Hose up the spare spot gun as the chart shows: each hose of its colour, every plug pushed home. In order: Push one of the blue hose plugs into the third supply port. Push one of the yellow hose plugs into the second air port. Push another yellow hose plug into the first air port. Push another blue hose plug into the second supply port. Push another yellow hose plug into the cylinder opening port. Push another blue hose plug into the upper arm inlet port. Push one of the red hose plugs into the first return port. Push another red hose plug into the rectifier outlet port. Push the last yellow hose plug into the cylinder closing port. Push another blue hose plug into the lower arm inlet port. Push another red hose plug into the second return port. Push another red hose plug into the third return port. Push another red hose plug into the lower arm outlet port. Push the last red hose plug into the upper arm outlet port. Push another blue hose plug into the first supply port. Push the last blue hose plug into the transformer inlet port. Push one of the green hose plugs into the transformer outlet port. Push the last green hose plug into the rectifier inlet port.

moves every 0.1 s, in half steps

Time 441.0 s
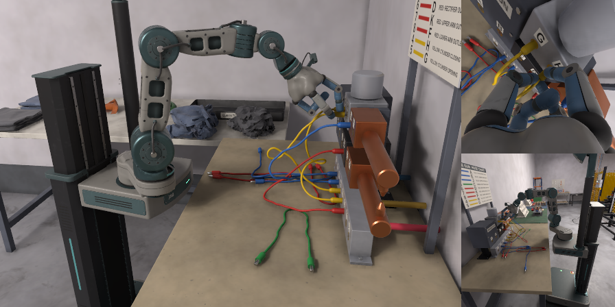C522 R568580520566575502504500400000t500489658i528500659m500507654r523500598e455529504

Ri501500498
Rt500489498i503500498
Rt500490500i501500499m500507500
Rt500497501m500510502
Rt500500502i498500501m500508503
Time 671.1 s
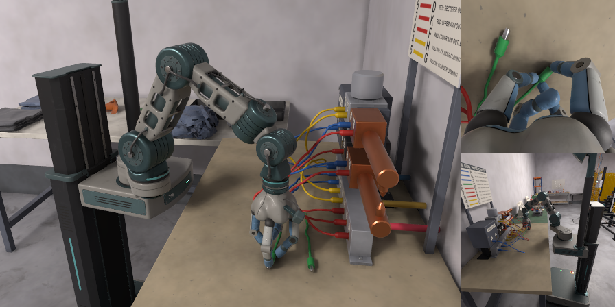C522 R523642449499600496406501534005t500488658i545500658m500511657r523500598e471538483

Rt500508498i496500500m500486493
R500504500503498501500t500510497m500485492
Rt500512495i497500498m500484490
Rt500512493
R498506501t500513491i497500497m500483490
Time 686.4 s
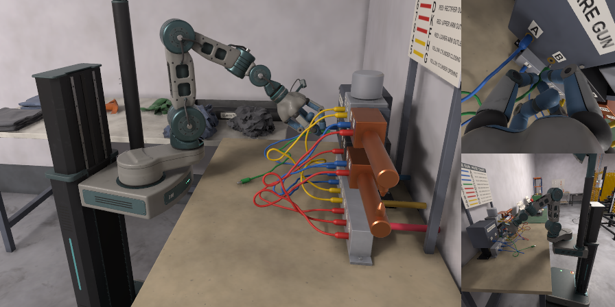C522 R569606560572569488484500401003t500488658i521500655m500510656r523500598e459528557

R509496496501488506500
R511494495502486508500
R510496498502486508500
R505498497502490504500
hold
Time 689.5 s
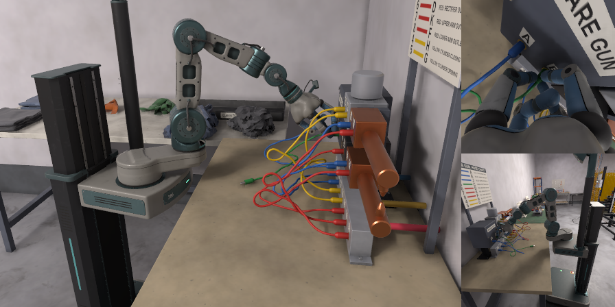C522 R578607557568573493491500400007t500485658i520500654m500511656r523500598e470528554

Rt500517493
hold
hold
Rt500506500
Rt500508499
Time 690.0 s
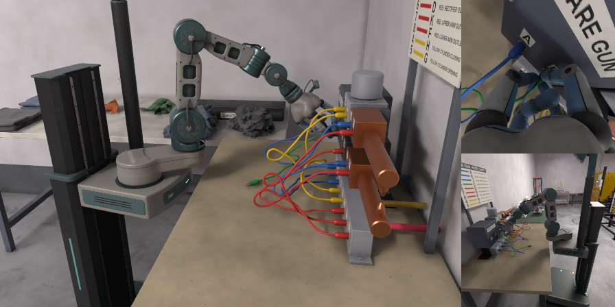C522 R578607557568573494491500400007t500488658i521500655m500513657r523500598e470528554

R519502498t500511498
R516502497t500514495
R510502498t500515492
R503502497t500516489
R496502495
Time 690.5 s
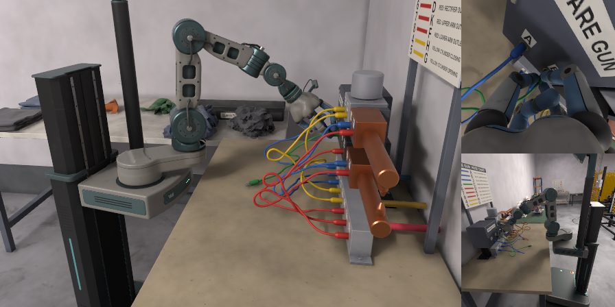C522 R577607558568573494491500400006t500490660i520500654m500515658r523500598e468528554

R490502498
R488502499
Rt500498500
Rt500496501
Rt500496501m500488494
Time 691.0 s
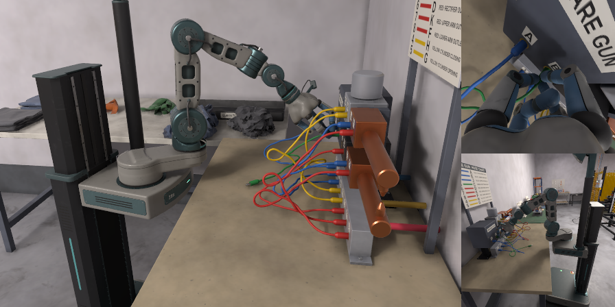C522 R576607557569572494491500400004t500488658i520500654m500511657r523500598e467528554

hold
Rt500504499
Rt500499499i507500503m500504499
Rt500489498i509500503m500508500
Rt500489498
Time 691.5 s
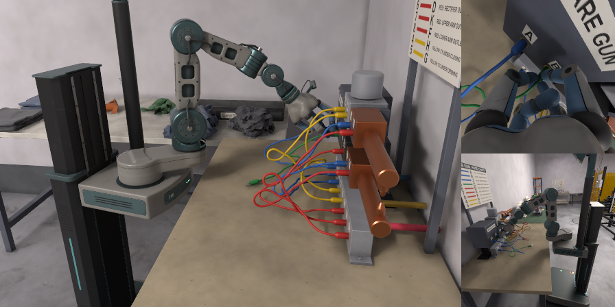C522 R575607557568573494491500400008t500485658i524500656m500511655r523500598e467528554

Rt500488499m500508500
Rt500497500m500508501
Rt500501501
Rm500504502
hold
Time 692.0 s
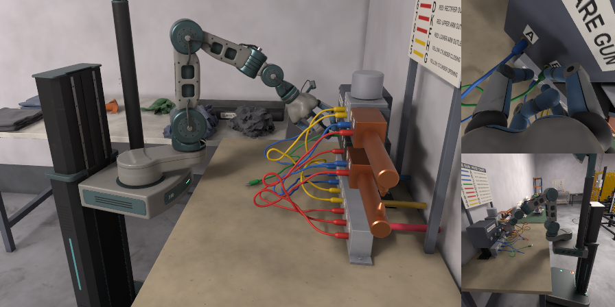C522 R575607558568573494491500400026t500477657i528500657m500522657r523500598e467528554

Rt500501500
Rt500501500
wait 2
R493492499
R481482502
R464468503501500502500
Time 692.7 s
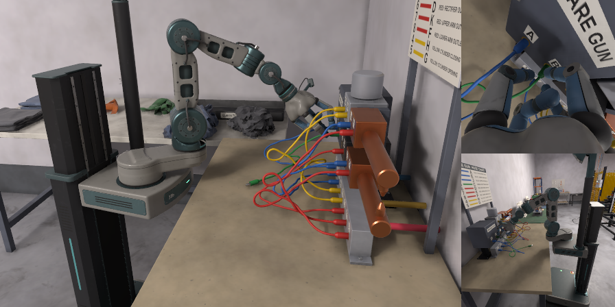C522 R573605558568573494491500400026t500478658i528500657m500522658r523500598e464528553

R447458505
R428450507500500504500
R415448507500498509500
R409456505500490513500
R412466501501478517500
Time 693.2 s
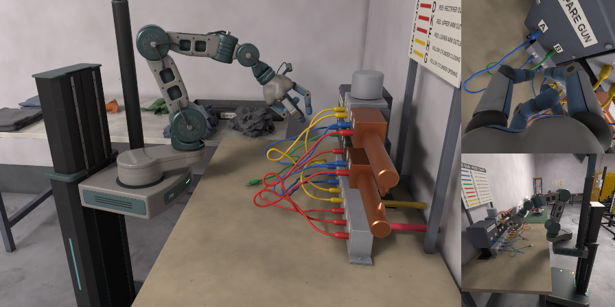C522 R552592560564577498496500400026t500478658i528500657m500522658r523500598e442532551

R420486498500456524500
R426502497496438530500
R429514494490424536500
R431520494486416535500
R434524495480412533500
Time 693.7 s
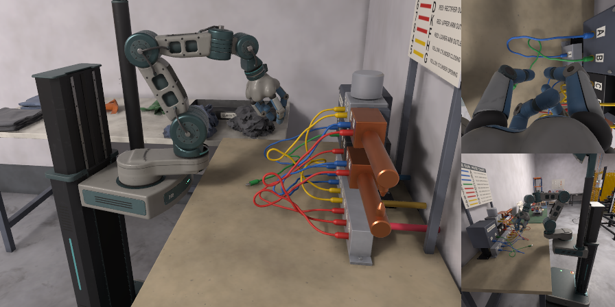C522 R532595560534592521555498417026t500478658i528500657m500522658r523500598e438535540

R437526496479410530500
R446528497478410524500
R457530493479410516500
R470530492483408510500
R478530490487406506500
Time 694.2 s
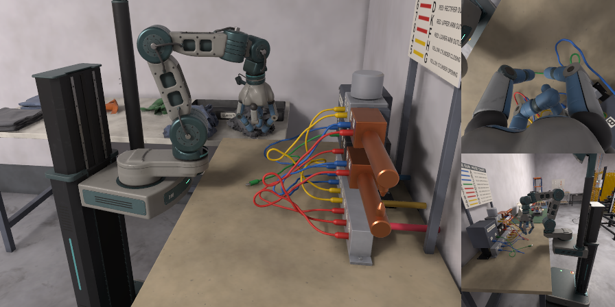C522 R519602558503599517599499485026t500478658i528500657m500522658r523500598e448531534

R482530489490406502500
R483530488489408501500
R482530491489408496500
R482530491490406493500
R486530489492406493500
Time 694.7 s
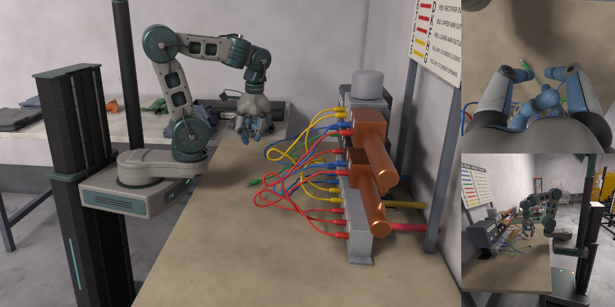C522 R514611555495600506575500566026t500478658i528500657m500522658r523500598e451530529

R492532488493406494500
R500532487496406495500
R510532484498406496500
R518534483501408497500
R521538484501410497500
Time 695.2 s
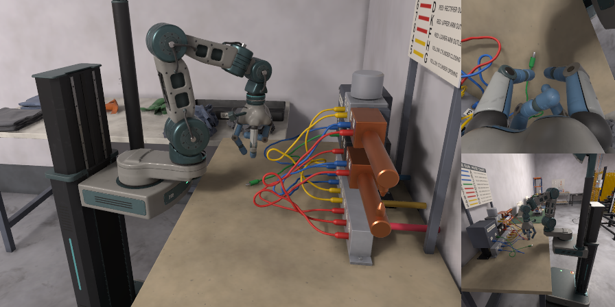C522 R517620551496600500499499600026t500478658i528500657m500522658r523500598e456529524

R522546485499420498500
R521554488500434500500
R516560492500456500500
R509558496501476497500
R504542498501490497500
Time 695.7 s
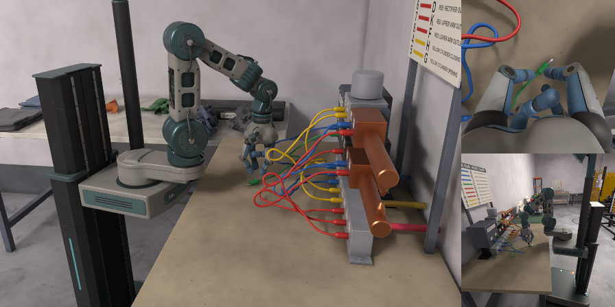C522 R521634548496600499456499590026t500478658i528500657m500522658r523500598e468528525

R502524499
R500510500
R500504500
hold
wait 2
Rt500504500i510500500m500496500
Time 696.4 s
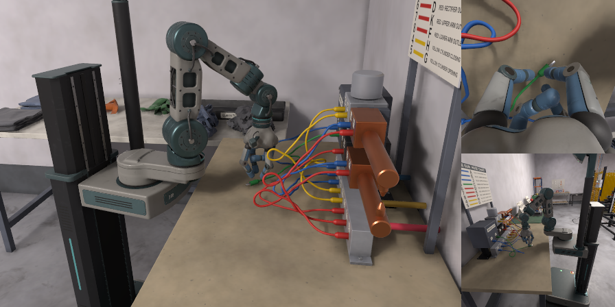C522 R521637548497600499456500590026t500478658i528500657m500522658r523500598e470528526

hold
Ri510500500m500496500
Ri511500500
Ri508500500
hold
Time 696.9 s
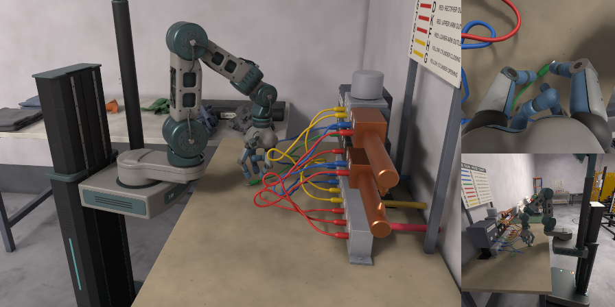C522 R521637548497600499456500590018t500482658i543500658m500518658r523500598e470528526

hold
hold
hold
R501504502
R501510502
R502518504498498501500
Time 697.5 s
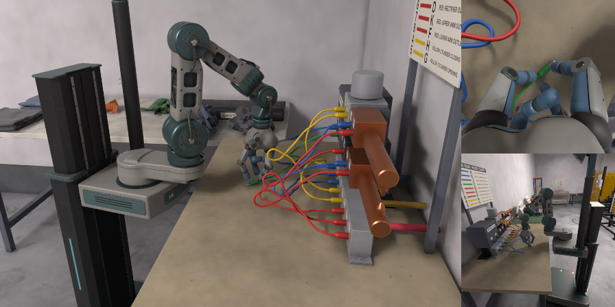C522 R521638549497600499456500590017t500482658i545500658m500518658r523500598e471528527

R502522504
R502520504499498498500
R500516500
R497512499
R500508500
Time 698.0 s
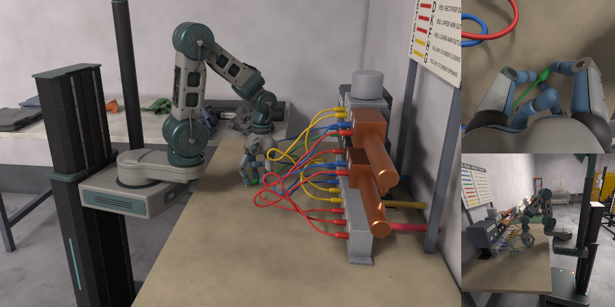C522 R521642549497600498455500589017t500482658i546500657m500518658r523500598e474529529

Ri499500500
Ri498500500
Ri497500500
Ri495500501
hold
Ri494500501
Ri494500500
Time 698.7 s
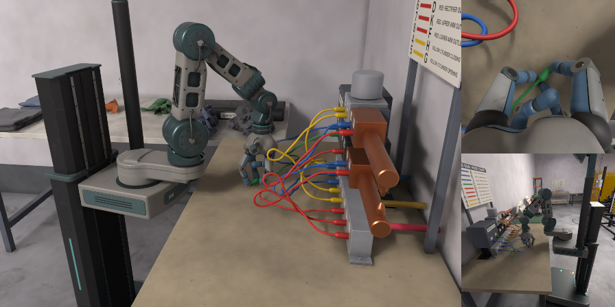C522 R521642549496600497455501589017t500482658i545500658m500518658r523500598e474529529

Rt500508500m500492500
Rt500509500i495500499m500489497
Ri495500498m500488496
Rt500506499i496500498m500491496
Rt500507498i496500497m500485492
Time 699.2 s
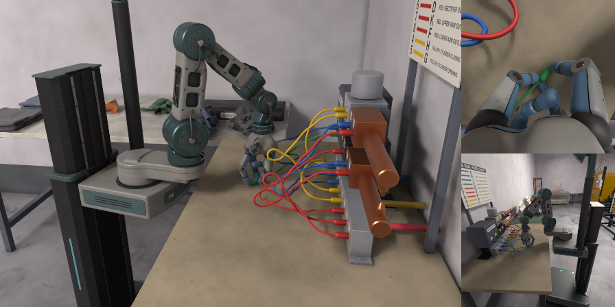C522 R521642549496600498455501589005t500489659i545500657m500512657r523500598e474529529

Rt500509497i497500498
Rt500510495i498500499
Rt500510494i498500501
Rt500511492i499500502
hold
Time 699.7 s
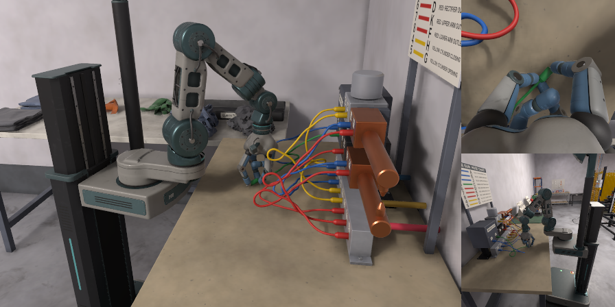C522 R521642549497600498455501589003t500489658i545500657m500511657r523500598e474529529

hold
hold
R496502500500502500500t500503499i501500500
R491498500500504500500t500504499
R479494499500510500500t500506499
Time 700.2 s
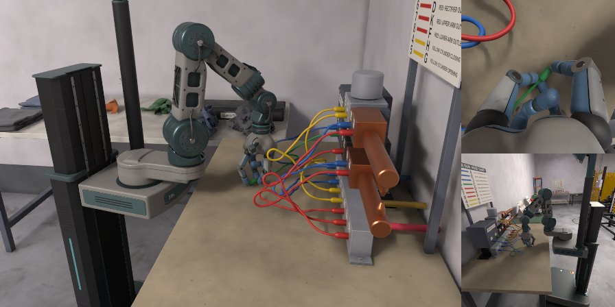C522 R520642549496600497457501590004t500488659i546500657m500510657r523500598e474529529

R471488500500516500500t500509497
R467488504501526502500t500512495e475498483
R467490511500538504500t500513494e484500479
R468494517500550504500e492500482
R469498528500558504500e496500486
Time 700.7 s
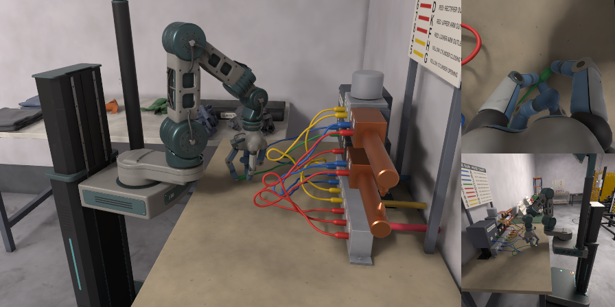C522 R511640552494600499489500599003t500490659i546500657m500511657r523500598e468528524

R470500534500562504500e501502488
R474500534500562504500e503502492
R481500540503560505500e508500503
R487502548503558505500
R495502551503552505500
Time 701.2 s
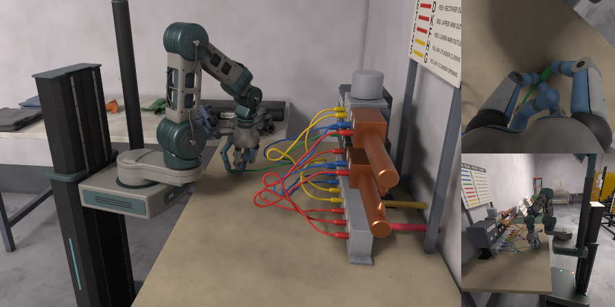C522 R506640563490599504543501590003t500490659i546500657m500511657r523500598e469529525

R498502547504544505500
R498500534504532505500
R499500521504522503500
R501500511
hold
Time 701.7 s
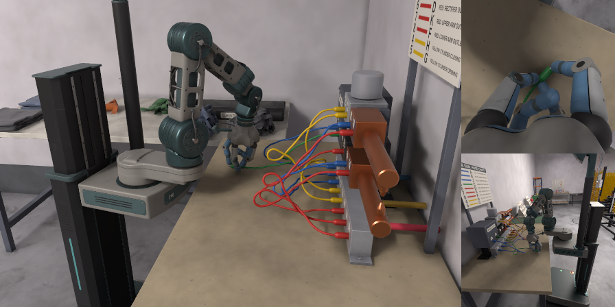C522 R505640570489599508561500579003t500490659i546500657m500511657r523500598e472529528

R500500500
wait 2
R501502497505500506500
R503502496512500516500
R505506496520500528500
R505508497528500537500
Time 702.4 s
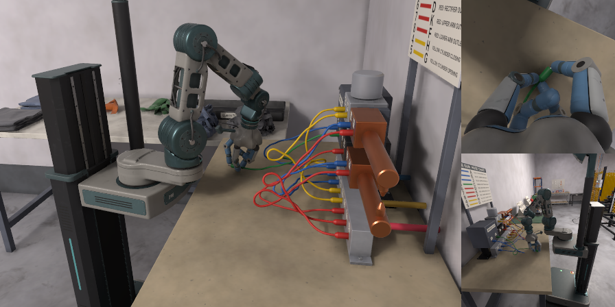C522 R505641570478596516561501579003t500490659i546500657m500511657r523500598e477530528

R506510495534502544500
R507510492535502541500
R506508495529500533500
R503504496519500522500
R500502500510500511500
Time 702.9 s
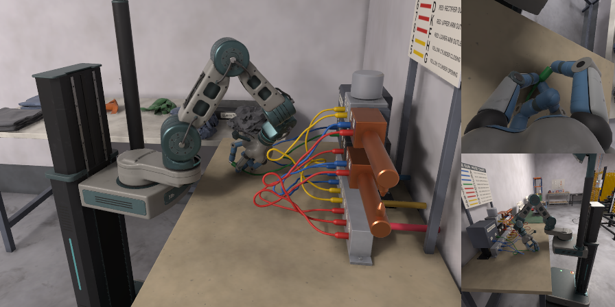C522 R506642569451578538561500579003t500490659i546500657m500511657r523500598e499540524

hold
hold
hold
Rt500501497i492500502
Rt500502495
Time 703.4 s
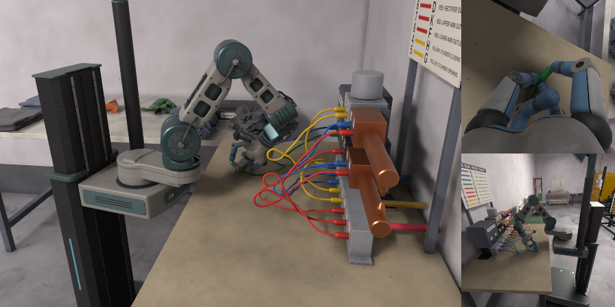C522 R506642569449577540561500579004t500488659i544500658m500510657r523500598e500541524

Rt500501495i492500502
Rt500506493i491500501
Rt500511494i490500500
Rt500517494i488500499
hold
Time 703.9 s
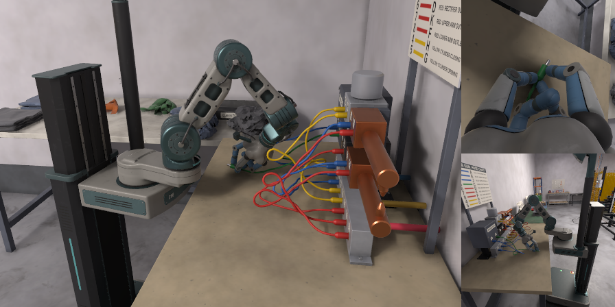C522 R506642569449577540561500579002t500486657i533500660m500507655r523500598e500541524

hold
Rt500505500i487500496
Rt500506499m500486492
Rt500508498
Rt500510495i497500499m500484491
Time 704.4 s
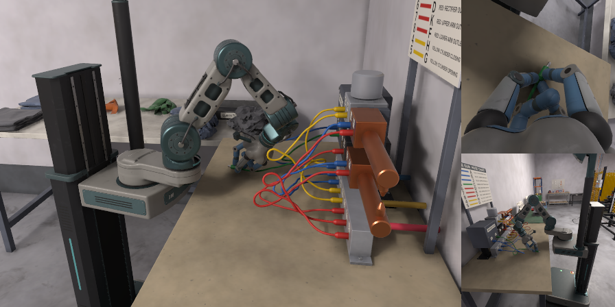C522 R506642569449577540561500579003t500489660i524500658m500510657r523500598e500541524

Rt500512493i500501500m500483490
Rt500513491i500501500m499482489
R500494500
R500486500
R500470500498504501500
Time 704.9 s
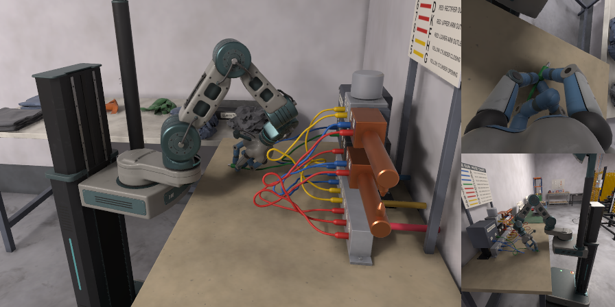C522 R506640569449577540562500579002t500488658i525500658m500509656r523500598e499540524

R502456499497506499500
R503448496496518497500
R506446493495532494500
R511446490492548493500
R513450490489558492500
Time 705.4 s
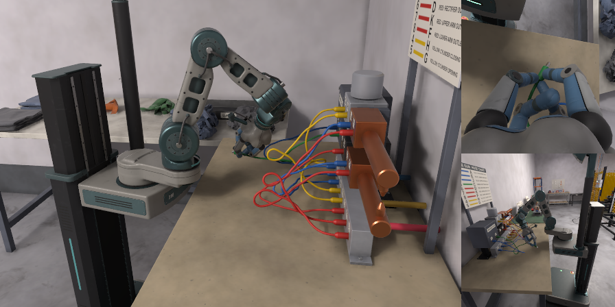C522 R508627568466581547582501558002t500488658i525500658m500509656r523500598e485532520

R514452491488564492500
R515452491486566493500
R515452491484566494500
R517454490483566497500
R523456487487568500500
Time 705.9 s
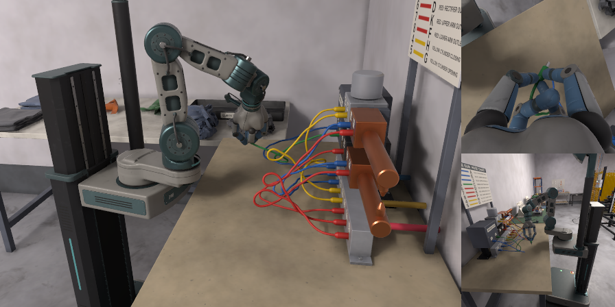C522 R513615566497589546600500507002t500488658i525500658m500509656r523500598e456528517

R529458482490568502500
R537462476495568503500
R544466471498568501500
R549466468497568499500
R551466467497568499500e476510505
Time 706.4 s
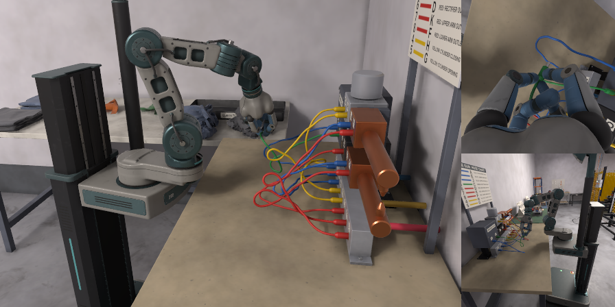C522 R524606559522591535584500446002t500488658i525500658m500509656r523500598e443531519

R552470469501568497500
R552474469504568494500
R554482475506566489500
R557492480507564481500
R560500483508562474500
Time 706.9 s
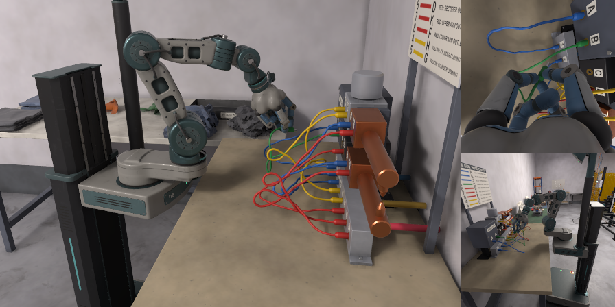C522 R541600550549586517532500405002t500488658i525500658m500509656r523500598e440533522

R563504484507562468500
R564508486503558468500
R561512485499552470500
R557514480495540476500
R552518474494526483500
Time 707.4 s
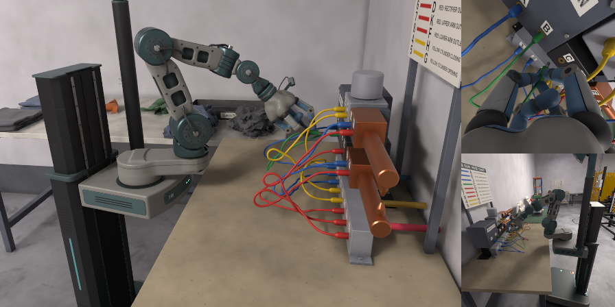C522 R558602545570571491487500401002t500488658i525500658m500509656r523500598e446532532

R543520469498514490500
R530520466
R518514472
R509510481
R504504489
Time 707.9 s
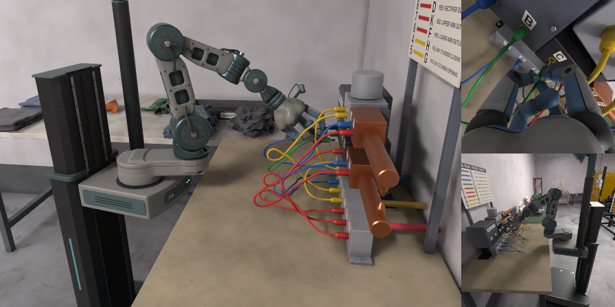C522 R564605538572569488483500401002t500488658i525500658m500509656r523500598e454529534

hold
hold
R500502500
hold
R502500499500502500500
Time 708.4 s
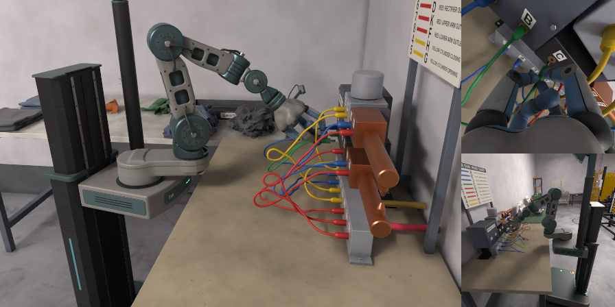C522 R564606538572568488483500401002t500488658i525500658m500509656r523500598e454529534

R508498498
R513498499500504500500
R514500498501504502500
R513498500501504502500
R508498498
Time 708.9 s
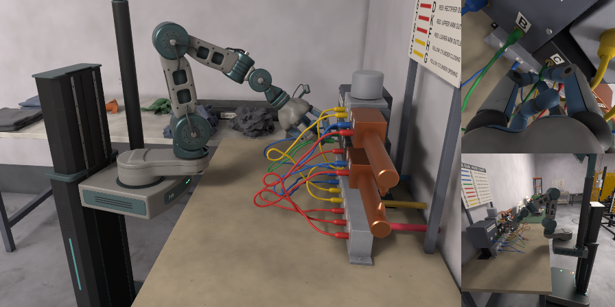C522 R567605537571569485480500402002t500488658i525500658m500509656r523500598e457529536

hold
hold
hold
R503506496
R506510493
R507510492
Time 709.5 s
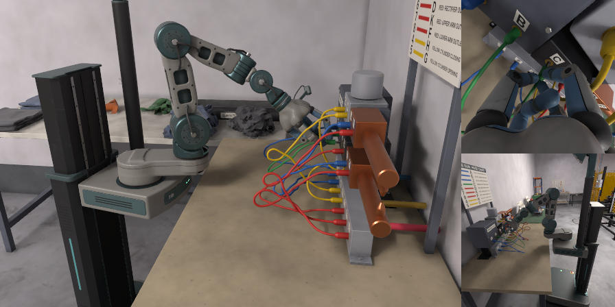C522 R568607536571569485480500402002t500488658i525500658m500509656r523500598e459529536

R508508494
R506508495
R505506497
R505502497
R506498499
